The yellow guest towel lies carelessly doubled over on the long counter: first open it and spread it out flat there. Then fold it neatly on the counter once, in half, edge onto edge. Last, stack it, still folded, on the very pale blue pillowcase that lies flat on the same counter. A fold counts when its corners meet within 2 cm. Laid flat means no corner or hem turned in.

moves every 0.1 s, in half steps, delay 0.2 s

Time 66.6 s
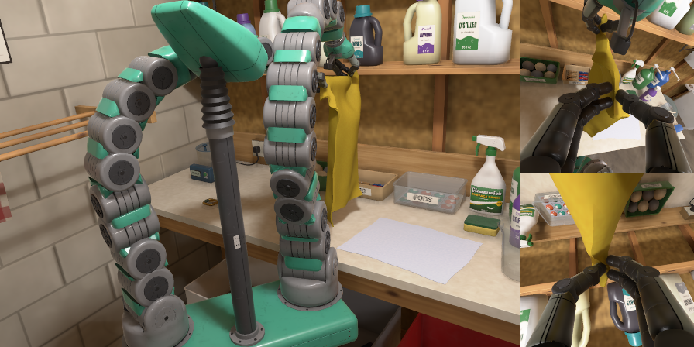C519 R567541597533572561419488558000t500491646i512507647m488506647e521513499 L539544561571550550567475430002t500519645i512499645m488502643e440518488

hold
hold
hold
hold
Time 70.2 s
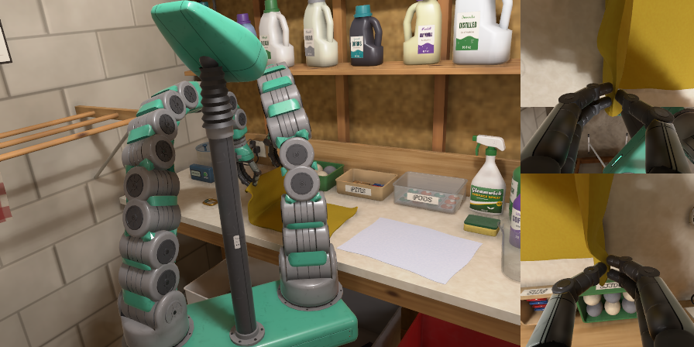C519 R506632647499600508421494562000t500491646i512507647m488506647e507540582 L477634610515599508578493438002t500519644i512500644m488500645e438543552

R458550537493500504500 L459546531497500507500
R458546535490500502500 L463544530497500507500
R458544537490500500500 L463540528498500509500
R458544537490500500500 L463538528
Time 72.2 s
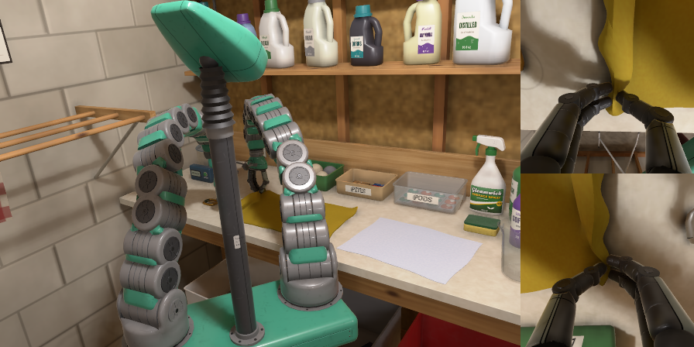C519 R484662665497600494422501562000t500491646i512507647m488506647e497566612 L455662626506600504579498438002t500518644i512499644m488500645e432561571

Rt500477500i500523500m500523500 L502502498t500514502i500472502m500472502
Rt500478501i500521501m500521501 Li500477502m500476502
Rt500491500i500509500m500509500 Lt500507501i500489501m500488501
Lt500502500i500497500m500496500
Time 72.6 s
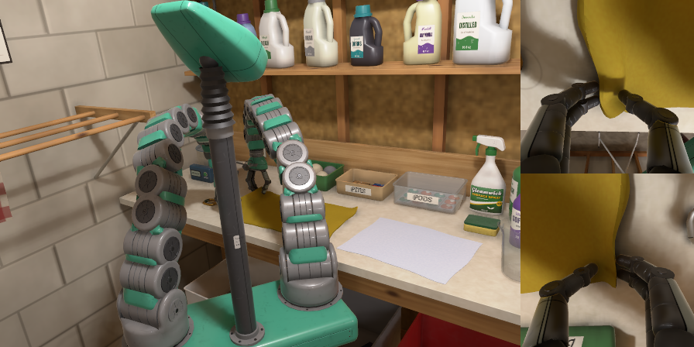C519 R484662665497600494422501562038t500471645i512527646m488527647e497567613 L455662626506600504578498438038t500529645i512473646m488475646e432561571

R500500500t500501500m500499500 Li500501500
Lt500499500
hold
hold
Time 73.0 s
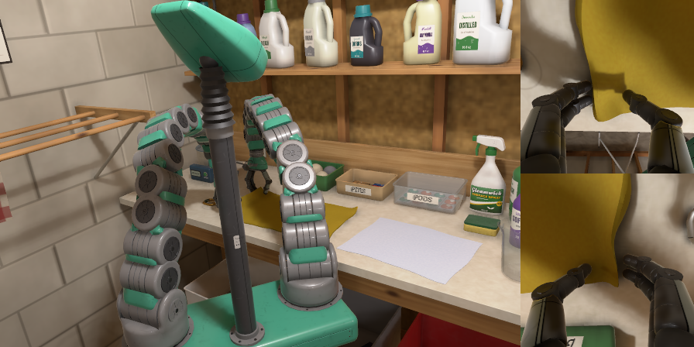C519 R484662665497600494422501562043t500469645i512530646m488529647e497567612 L456662626506600504578498438043t500531646i512470647m488471647e433561571

R496500503497498495500
R495500503493498487500
R491502504490500480500
R489500506487500474500
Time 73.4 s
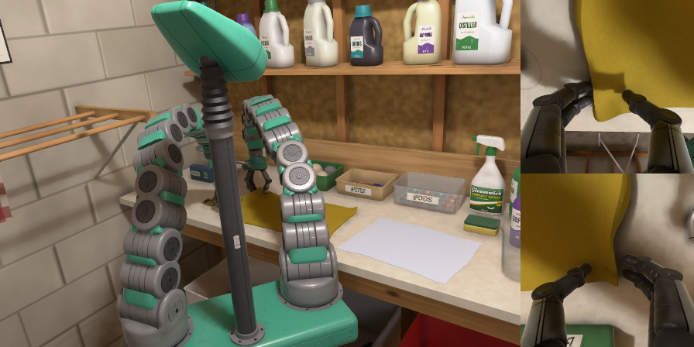C519 R483662666501600492421506561043t500469645i512530646m488529647e494568614 L456662625506600504578498438042t500530646i512471647m488471646e433561571

R487498509487498474500
R489502506487500476500
R491502504490500480500
R495502503493500485500
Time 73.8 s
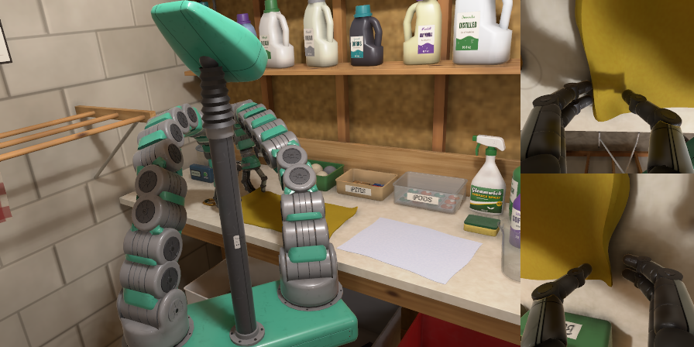C519 R481662667520596482424527559042t500469645i512530646m488529647e486579621 L456662625506600504578498438042t500530646i512471647m488471646e433561571

R498500502496500493500
R498502500e491506504
Re494498501
hold
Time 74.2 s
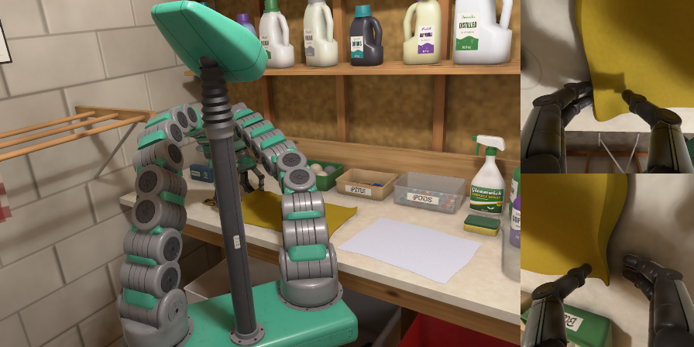C519 R481662667527594479426534558042t500469645i512530646m488529647e483584624 L456662626506600504578498438042t500530646i512471647m488471646e433561571

hold
hold
R505500497503500505500t500494500i500506500m500506500 L498500502498500502500
R513500491508500511500t500490500i500509500m500510500 L498498502497500505500
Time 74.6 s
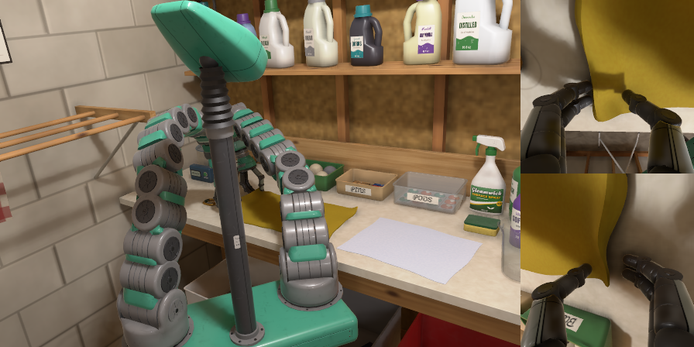C519 R481662667527594479426534558042t500469645i512530646m488529647e483584624 L456662626506600504578498438042t500530646i512471647m488471646e433561571

R518498486514500518500t500491500 L500496502497500505500
R518498486519500523500 L500494502497500505500
R518500486519500525500 L498492502497500505500
R514500489519500525500 L500490502497500505500
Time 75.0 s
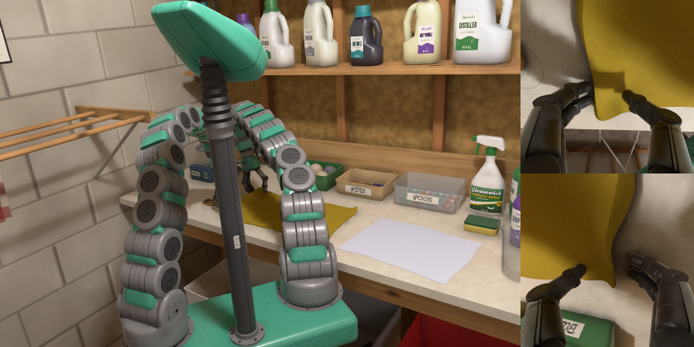C519 R484662665515598488423519561060t500461645i512538646m488538647e488572616 L455661626503600501578499438042t500530646i512471647m488471646e435562572

R511500492521500524500 L502488502
R507504494519500523500 L502488500
R505502497514500518500 L501488496
R504506497509500513500 L501490496
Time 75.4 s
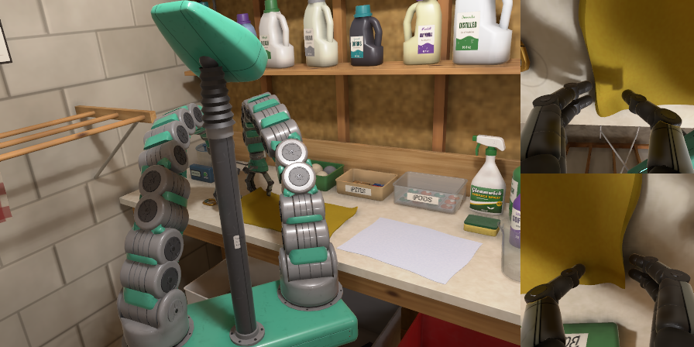C519 R486663663496600503422495562061t500460645i512538646m488539647e497563606 L456659626501600500578499438042t500530646i512471647m488471646e437561572

hold
R500500498502500502500
hold
hold
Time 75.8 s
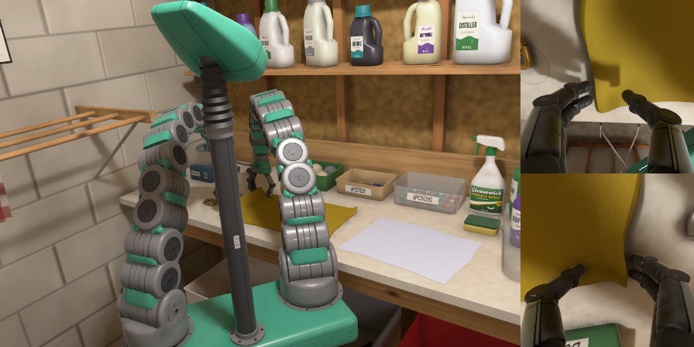C519 R486664663490599507422488562061t500460645i512538646m488539647e500561604 L456658626501600500578500438042t500530646i512471647m488471646e437560572

R504500497502500502500t500503500i500497500m500497500 L504500497
R505500497503500504500t500508500i500492500m500492500 L507500494
R505500497506500507500t500512500i500488500m500488500 L509500494
R505498497508500509500t500512500i500488500m500488500 L509502494
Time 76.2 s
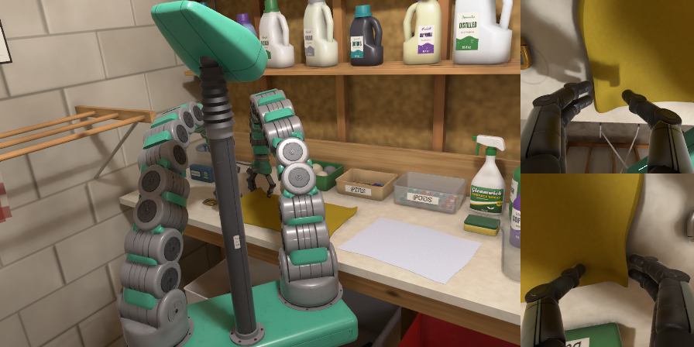C519 R487663662489599509422486561056t500463645i512536646m488536647e501560603 L456658625501600500578500438042t500530646i512471647m488471646e437560571

R507498494508500511500t500502500i500499500m500499500 L507502493
R509500492509500513500t500513497i500490498m500489498e531492483 L507502493
R509498494511500516500t500525491i500481494m500480494e539492480 L507504494
R509496494513500516500t500532486i500473491m500473490e549492480 L509504494
